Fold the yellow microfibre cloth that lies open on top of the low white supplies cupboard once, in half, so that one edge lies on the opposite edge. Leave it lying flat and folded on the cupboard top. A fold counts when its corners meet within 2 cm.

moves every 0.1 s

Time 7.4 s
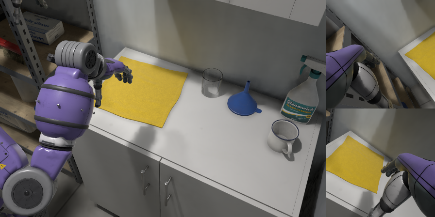C547 R466648404500600500548500588096t515488623i521606624m504606625r487607622e436641324 L397626472500600500452500412096t515512623i521394624m504394625r487393622e319590485

Lr500501500
R503503502t500506501i500494501m500494500r500494500 L503505498t500494501i500506501m500506500r500506500
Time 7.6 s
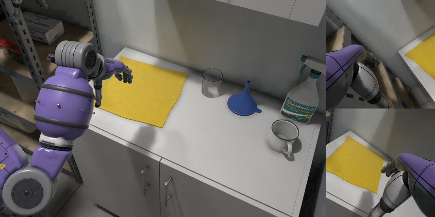C547 R466648404500600500548500588096t515488623i521606624m504606625r487607622e436641324 L397626472500600500452500412096t515512623i521394624m504394625r487393622e319590485

R507508505500499500500t500511501i500489501m500488500r500488500 L509512496500499500500t500489501i500511501m500512500r500512500
R513514509t500511501i500488501m500488500r500488500 L515521493t500488501i500512501m500512500r500512500
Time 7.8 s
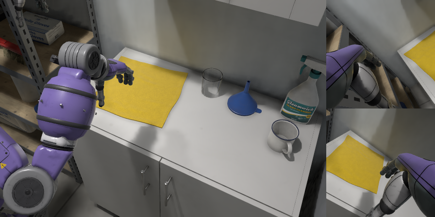C547 R467650405500600500547500588091t515494624i521599626m504600625r488600622e436641324 L398628471500600500453500412091t515506624i521401625m504400625r487400622e320591484

R517519511500498500500t500512500i500488500m500488500r500488500 L520528490500499500500t500487500i500512500m500512500r500512500
R519523513t500512500i500489500m500488500r500488500 L522535488500498500500t500488500i500511500m500512500r500512500
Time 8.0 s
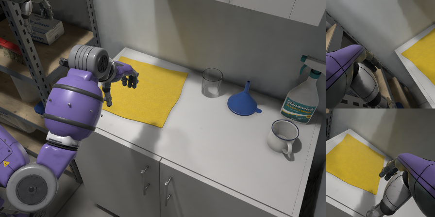C547 R472655408500600500546500589072t515503624i521589626m504591625r488591622e437641325 L403636468500600500454500411071t515496624i521410626m504409625r488409622e325594483

R519526514500498500500t500512500i500489500m500488500r500488500 L523538488500498500500t500488500i500511500m500512500r500512500
R520528514t500512500i500489500m500488500r500488500 L523542488500498500500t500488500i500511500m500512500r500512500
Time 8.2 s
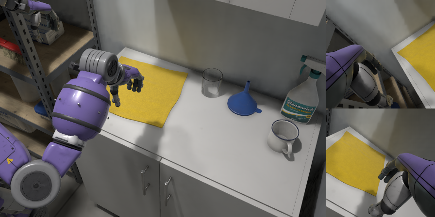C547 R475659410500600499545501589061t515509624i521584626m504585625r488585622e438641327 L407642466499600500455500411060t515491624i521416626m504415625r488415622e330598481

R519529513501498499500t500503500i500499500m500499500r500495500 L522542488t500497500i500501500m500500499r500505500
R519529513501498499500t500507500i500497500m500499500r500496500 L522543488500499499500t500493500i500503500m500501500r500504500
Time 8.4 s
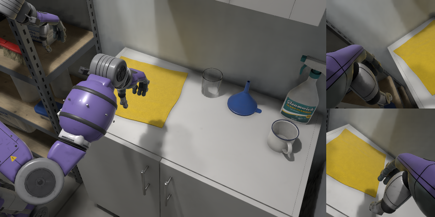C547 R480666414500600500543500590052t515514624i521580626m504581625r488579622e439642329 L413653463499600500456499410051t515486624i521420626m504419625r488421622e335602479

R518530513501498500500t500502500i500497500m500497500r500498500 L522544488500498499500t500499500i500503500m500503500r500502500
R518529513t500503500m500495500 L521544489t500499500i500503500m500502501
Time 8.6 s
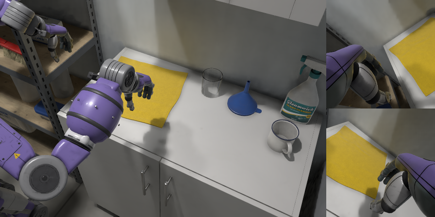C547 R483671416500600500542500591048t515516624i521579626m504580625r488578622e439643331 L416660462500600500457500410048t515483624i521421626m504420625r488422622e340607476

R518531513500498500500t500503500m500498500 L521545489500498500500t500495499i500505499m500504500e519527481
R517530512500498499500t500501500m500499500 L520544490t500499500i500501500m500501500e516535478
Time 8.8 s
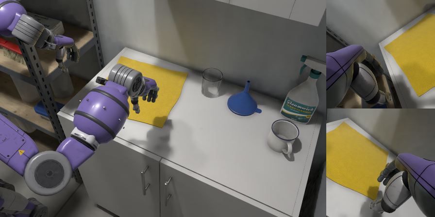C547 R488679419499600499541501591044t515518624i521577626m504577625r488577622e440644335 L422672459499600500459499409043t515482624i521424625m504422625r488423622e344612472

R517531512501498499500m500499500 L519544490501498499500t500496500i500503500m500502500e515537476
R516531512501498499500 L519544490501498499500t500502500i500499500m500501500e515531475
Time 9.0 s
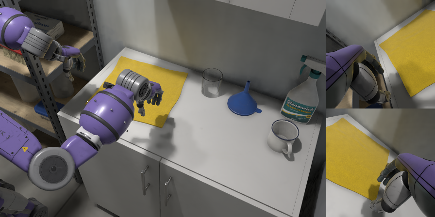C547 R491685422500600500539500592044t515518624i521576626m504577625r488577622e441645338 L426681457500600500460500408042t515481624i521425625m504423625r488423622e347620467

R516532512500498500500 L519545490500498499500e514531471
R515531511500498500500 L518542491500498499500e512529470
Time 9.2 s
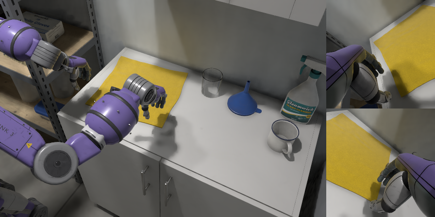C547 R494690424500600500538500592044t515518624i521576626m504576625r488577622e441646343 L429688455499600500461500408043t515482624i521424625m504423625r488423622e350626461

R512528509500498500500 L514536492500498499500e511523473
R508521506501498499500 L510526494
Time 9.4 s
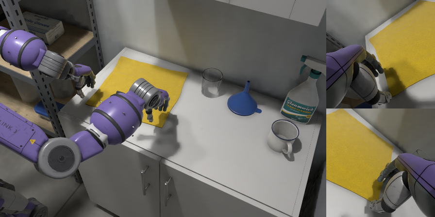C547 R497698426499600500536501593044t515518624i521576626m504576625r488577622e441648347 L433697453500600500463500407044t515483624i521424625m504423625r488423622e353631455

R506516504 L507519496500498500500
R503510502500499500500 L504511498
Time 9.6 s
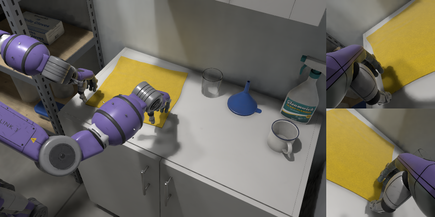C547 R498701427500600500536500593044t515518624i521576626m504576625r488577622e441648349 L434701452499600500464499407044t515483624i521424625m504423625r488423622e355632452

L502505499
R501501500
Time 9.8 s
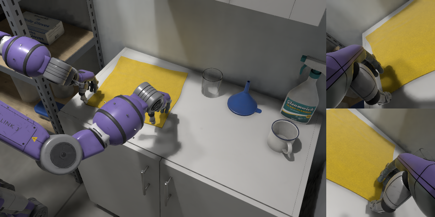C547 R498701427499600500535500594044t515518624i521576626m504576625r488577622e441648350 L434701452499600500464500407044t515483624i521424625m504423625r488423622e355633450

R500500500
hold
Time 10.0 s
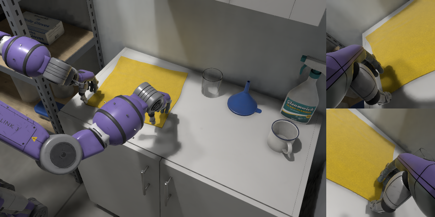C547 R498701427500600500535500594044t515518624i521576626m504576625r488577622e441648350 L434701452500600500464500407044t515483624i521424625m504423625r488423622e355633450

R500504500 L500504500
R501511500 L501511500
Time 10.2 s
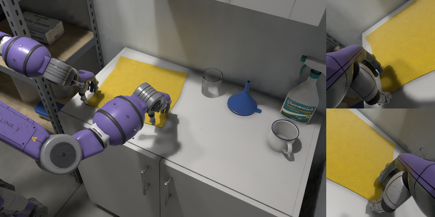C547 R498702427499600500535500594044t515518624i521576626m504576625r488577622e441649350 L434702452500600500464500407044t515483624i521424625m504423625r488423622e355633450

R500517500 L501517500
R500518500 L500518500
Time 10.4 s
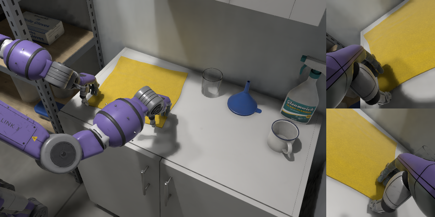C547 R498705427499600500535500594044t515518624i521576626m504576625r488577622e441649351 L435705452499600500464500407044t515483624i521424625m504423625r488423622e356634449

R500516500 L500516500
R500512500 L500513500
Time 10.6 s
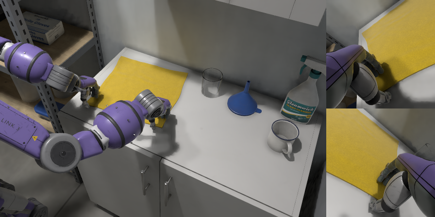C547 R498709427499600500535500594044t515518624i521576626m504576625r488577622e440650352 L435709452499600500464500407044t515483624i521424625m504423625r488423622e356636447

R500509500 L500509500
R500507500 L500506500
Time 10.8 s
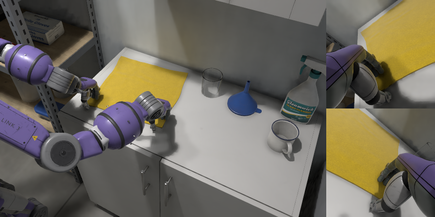C547 R498710427500600500535500594043t515518624i521576626m504576625r488577622e440651353 L435710452500600500464500407044t515483624i521424625m504424625r488423622e356636446

hold
L500504499
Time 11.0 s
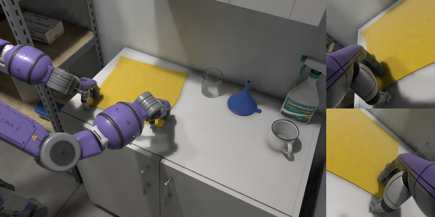C547 R498710427500600501535499594043t515518624i521576625m504575625r488577622e440651353 L435711452500600501464501407044t515483624i521424625m504424625r488423622e356636445

Ri500499500r500499500 Lr500501500
R500504499499500500500t500505500i500495500m500496500r500495500 Lt500495500i500504500m500504500r500505500
Rr500495500 L500503500499500500500
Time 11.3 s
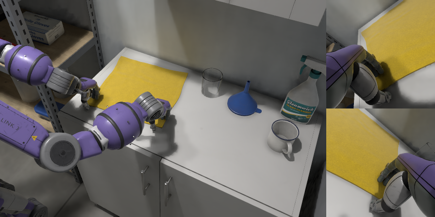C547 R498710427500600501535499594041t515518624i521575625m504575625r488575622e440651353 L435711452500600501464501407043t515482624i521425625m504424625r488425622e356636445

Rt500505500i500495500m500496500r500495500 Lr500505500
R499504499t500504500i500495500m500496500r500495500 Lt500496500i500504500m500504500r500505500
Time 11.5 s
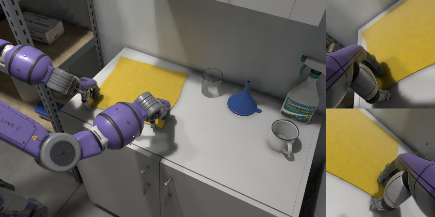C547 R499710427500600501535499593035t515522625i521572626m504572625r488572622e440651353 L435711453500600501464501407037t515479624i521427625m504427625r488428622e356636445

Rt500504500i500494500m500496501r500495500 Lm500504501r500505500
Rt500504500m500496501r500495500 Lt500497501i500504501r500505500
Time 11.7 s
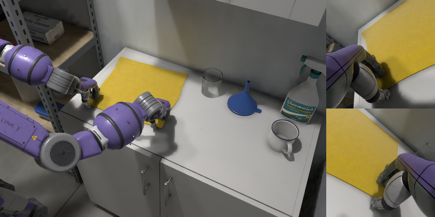C547 R499710427501600501536499593032t515524625i521571626m504570625r488570622e440651353 L435711453500600501464501407034t515477624i521428625m504428624r488431622e356636445

Rt500505500i500494500m500495500r500495500 Lt500497500i500504500m500504500r500505500
Rt500505500i500494500m500495500r500495500 Lt500496500i500504500m500504500r500505500
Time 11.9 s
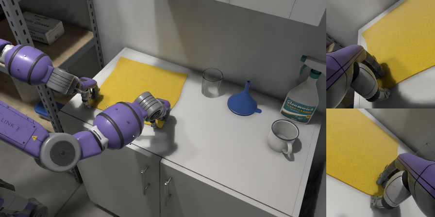C547 R498710427501600501536499593026t515527625i521567626m504567625r488566622e440651353 L435711453500600501464501407030t515475625i521430626m504431625r488434622e356636446

Rt500505500i500494500m500495500r500495500 L499504498t500495500i500506500m500504501r500505500
Rt500505500i500494500m500495500r500495500 Lt500495500m500504501r500505500
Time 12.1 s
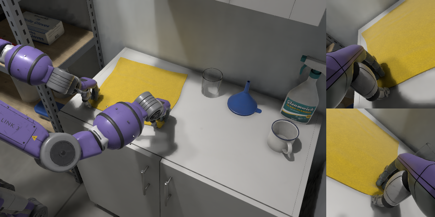C547 R498710427501600501536499593019t515530625i521564626m504564625r488562622e440651353 L435711453501600501464501407025t515473624i521432625m504433625r488438622e356636446

Rt500505500i500494500m500495500r500495500 Lt500495500i500505500m500504500r500505500
Rt500505500i500493500m500495500r500494500 Lt500495500i500506500m500505500r500505500
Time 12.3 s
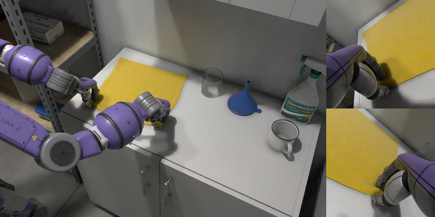C547 R498710427501600501536499593013t516533625i521561626m504561625r488559622e440651353 L435711452501600501464501407019t516470625i521435625m504436625r488441622e356636446

Rt499505500i500493500m500495500r500494500 Lt499495500m500505500r500505500
Rt499505499i500493499m500495500r500494500 Lt499495500i500505500r500505500
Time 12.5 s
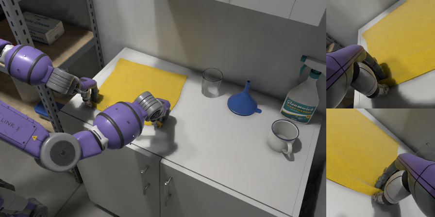C547 R498710427500600501536499593008t515535625i521558626m504558625r488556622e440651353 L435711452501600501464501407013t515467625i521438626m504439625r488444622e356636446

Rt500506499i500495499m500495500r500494500 Lt500495500i500506500m500504501r500505500
Rt500507499i500499499m500495500r500494500 Lt500495500i500506500m500504501r500506500
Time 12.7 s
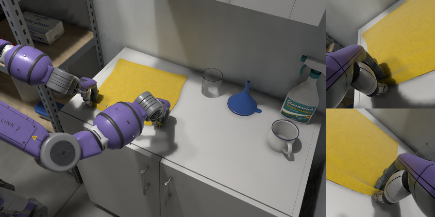C547 R498710427500600501536499593004t515536625i521555626m504556625r488552622e440651353 L435710452501600501464501407008t515464625i521441626m504441625r488447622e356636446

Rm500495500r500495500 Lt500494500i500506500m500504501r500506500
Rt500503500m500497500 Lt500493499i500507499m500505500
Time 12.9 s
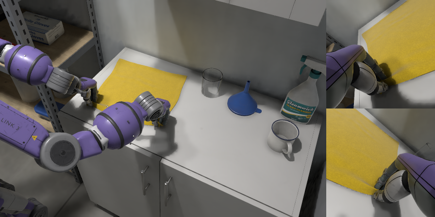C547 R498710427500600501536499593003t515537625i521555626m504555626r487549622e440651353 L435710452501600501464501407005t515463625i521443626m504443625r487450622e356636446

Rt500506498i500495499m500498499r500499499 Lt500491499i500502499m500505500
Rt501511496i500492498m500497498 Lt500495499m500506500
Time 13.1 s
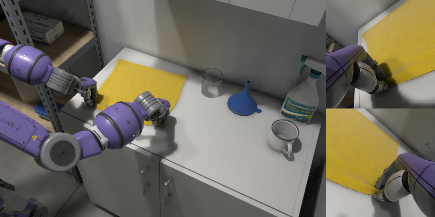C547 R498710427501600501535499594002t515537625i521555625m504554626r488547622e440651353 L435710452501600501464501407002t515463626i521445626m504445626r488453622e356636446

Rt501514495i499491498m500495498 Lt500494498i500504499m500501499
Ri499492497 Lt500490496i500507498m500502498
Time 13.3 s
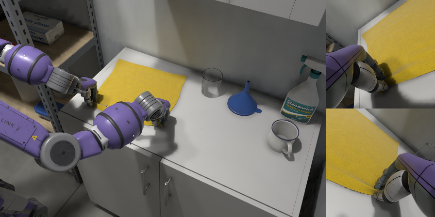C547 R498710427501600501535499593001t515538625i521554626m504554625r488547621e440651353 L435710452500600501464501407002t515462626i521444626m504446626r488453622e356636446

Lt501485495i500509498m500503498
Lt501483495i500509497
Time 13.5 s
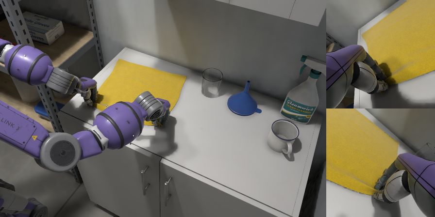C547 R498710427500600501535499594001t515537625i521553626m504553626r488547621e440651353 L435710452500600500464501407001t516462625i521446626m504446625r488453622e356636446

R500502498 L499502500
R500498498t501514495 L499498500i499509497
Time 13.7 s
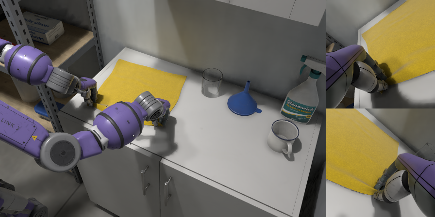C547 R498710427500600500535499594001t515538625i521554626m504553626r488547621e440651353 L435710452500600500464500407001t516462626i522446626m504446625r488453622e356636446

R500494499 L500494500
R500491499 L500491500t500484494
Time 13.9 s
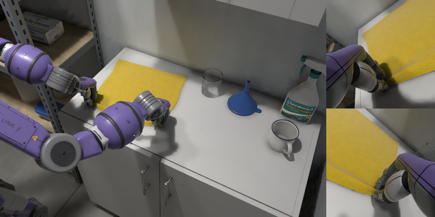C547 R498709427500600500535500594001t515538625i521554625m504553626r488547621e440651352 L435709452500600500464500407000t516461626i521446626m504446625r488453622e356636447

R500488500 L500489500m500504498
R499488499 L500488500
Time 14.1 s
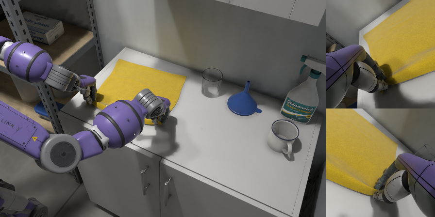C547 R498708427500600500535500594001t515538625i521554625m504553626r488547621e440650351 L435708452500600500464500407000t516461626i521446626m504446625r488453622e356635448

R500491500 L500490500
R500497500 Lm501503499
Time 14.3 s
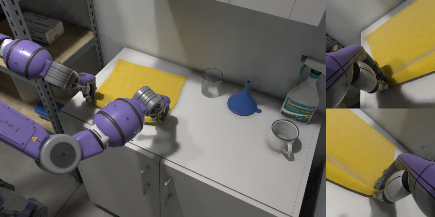C547 R498705427500600500535500594001t515538625i521554625m504553626r488547621e441649351 L435704452500600500464500407000t515462626i521446626m503447625r488453622e356634449

hold
hold
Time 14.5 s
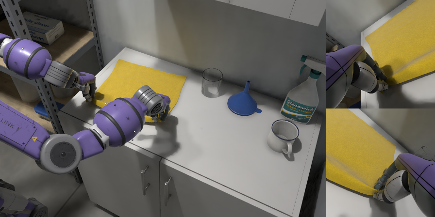C547 R498704427500600500535500594001t515538625i521554625m504553626r488547621e441649351 L435704452500600500464500407000t516462626i521446626m504447625r488453622e356634449

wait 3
L500502499
hold
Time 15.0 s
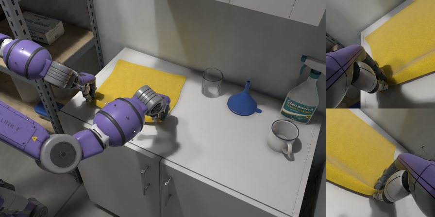C547 R498704427500600500535500594001t515538625i521554625m504553626r488547621e441649351 L435705452500600500464500407000t516462626i521446626m504447625r488453622e356634449

hold
R500499499 L499499499
R498492497 L498492497
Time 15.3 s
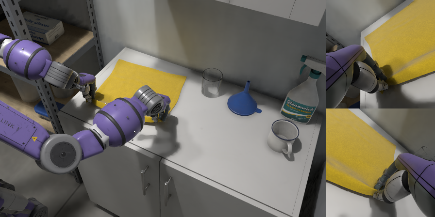C547 R498704427500600500535500594001t515538625i521554625m504553626r488547621e441649351 L435705452500600500464500407000t516462626i521446626m504447625r488453622e356634449

R496483493 L496483494499499501500
R493475487 L493475489499498502500e499495507
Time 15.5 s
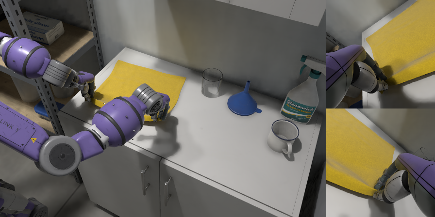C547 R498702426500600500535500594001t515538625i521554625m504553626r488547621e441648348 L434702451500600500464500407000t515462626i521446626m504447625r488453622e355633451

R491470483 L491470484499498503500
R488466478 L488466477498498503500
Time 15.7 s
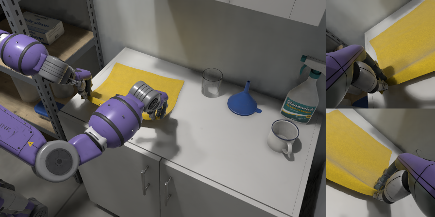C547 R496695422500600500535500594001t515538625i521554625m504553626r488547621e441647343 L432695448498600499466498406000t515462626i521446626m504447625r488453622e355632452

R486466474 L486465474498498503500
R485470474e493491471 L486470475498498503500
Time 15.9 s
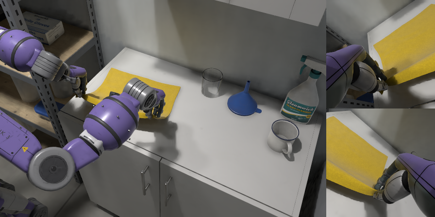C547 R493687417501600500536500593001t515538625i521554625m504553626r487547621e441644336 L429688442497600497467496406000t515462626i521446626m504447625r488453622e355629454

R487476477 L487476477499498503500
R490482482 L490482482499498502500
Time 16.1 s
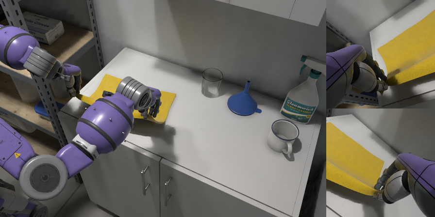C547 R490683413501600500535499594001t515538625i521554625m504553626r488547621e439643330 L427683439495600497468495405000t515462626i521446626m504447625r488453622e356628454

R493489487 L493489487
R496494493 L497494493
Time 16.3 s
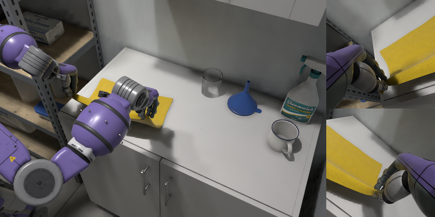C547 R488679409500600500536500593001t515538625i521554625m504553626r488547621e438642328 L425680435495600496470495405000t515462626i521446626m504447625r488453622e356627454

L499498497
R500500499 L500500500
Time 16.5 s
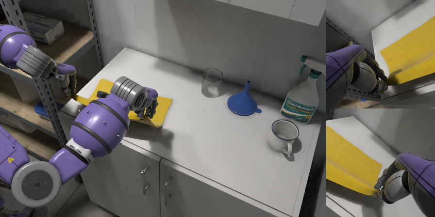C547 R488679409500600500535500594001t515538625i521554625m504553626r488547621e437642327 L424679434494600496470495405000t515462626i521446626m504447625r488453622e356627453

L500500500500500501500
hold
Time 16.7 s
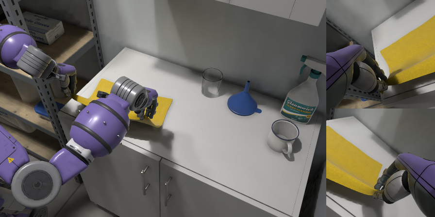C547 R488679408500600500535500594001t515538625i521554625m504553626r488547621e437642327 L424679434494600496470494405000t515462626i521446626m504447625r488453622e356627453

hold
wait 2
L500500501
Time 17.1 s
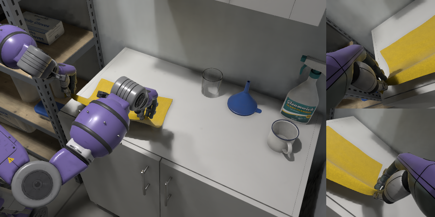C547 R488679408500600500535500594001t515538625i521554625m504553626r488547621e437642327 L424679434493600496470494405000t515462626i521446626m504447625r488453622e357627453

Le499504500
hold
